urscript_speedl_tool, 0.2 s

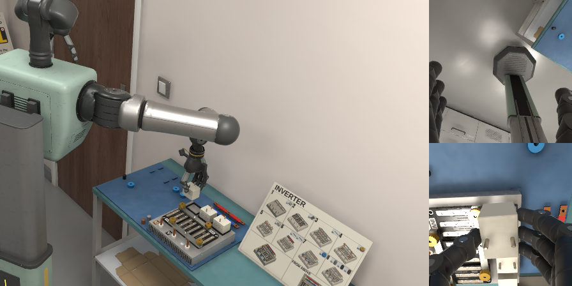R 60 1086 1562, 0 100 -1, 69 1 73, 37, tips 0 -29 145, 23 26 146, 0 26 146, -23 26 146. L -523 692 1795, 0 100 0, 94 0 -33, 126, tips 0 76 145, 23 -74 147, 0 -74 147, -23 -74 147. Base. Camera 1239, 7 49 87, 99 -14 0

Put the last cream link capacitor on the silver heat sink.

speedl(in_tool([-0.094, 0.036, 0.044, -0.01, 0.00, 0.10]), a=5) # right
rq_move(211) # right
set_thumb([0.000, 0.000, 0.000]) # right
set_index([0.000, 0.000, 0.000]) # right
set_middle([0.000, 0.000, 0.000]) # right
set_ring([0.000, 0.000, 0.000]) # right
speedl(in_tool([0.000, 0.000, 0.000, 0.00, 0.00, 0.00]), a=5) # left
rq_move(0) # left
set_thumb([0.000, 0.000, 0.000]) # left
set_index([0.000, 0.000, 0.000]) # left
set_middle([0.000, 0.000, 0.000]) # left
set_ring([0.000, 0.000, 0.000]) # left
set_base([0.000, 0.000, 0.00])
